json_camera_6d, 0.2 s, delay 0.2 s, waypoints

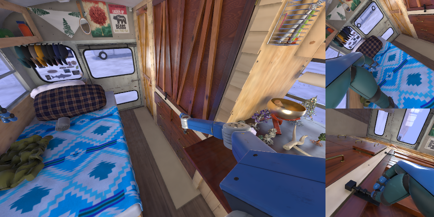R 224 79 946, 69 10 72, -61 -46 65, 6, tips 16 35 124, 21 54 124, 4 56 125. L -433 60 279, 0 82 58, 38 53 -76, 96, tips 15 12 123, 21 -106 124, 4 -106 125. Base. Head -22 35. Camera 1487, 0 -82 -58
{"right": {"position": [0.224, 0.079, 0.946], "rotation": [-0.396, 0.884, 0.249, -0.610, -0.456, 0.648], "gripper": 0.006, "thumb": [0.016, 0.035, 0.124], "index": [0.021, 0.054, 0.124], "middle": [0.004, 0.056, 0.125]}, "left": {"position": [-0.433, 0.060, 0.279], "rotation": [0.926, -0.218, 0.308, 0.377, 0.533, -0.758], "gripper": 0.096, "thumb": [0.015, 0.012, 0.123], "index": [0.021, -0.106, 0.124], "middle": [0.004, -0.106, 0.125]}, "base": [0.000, 0.000, 0.000], "head": [-0.385, 0.611]}

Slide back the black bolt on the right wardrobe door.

{"right": {"position": [0.224, 0.076, 0.943], "rotation": [-0.395, 0.884, 0.249, -0.614, -0.456, 0.644], "gripper": 0.000, "thumb": [0.017, 0.045, 0.120], "index": [0.020, 0.049, 0.122], "middle": [0.004, 0.052, 0.123]}, "left": {"position": [-0.434, 0.061, 0.279], "rotation": [0.926, -0.218, 0.307, 0.377, 0.534, -0.757], "gripper": 0.096, "thumb": [0.015, 0.012, 0.123], "index": [0.021, -0.106, 0.124], "middle": [0.004, -0.106, 0.125]}, "base": [0.000, 0.000, 0.000], "head": [-0.385, 0.611]}
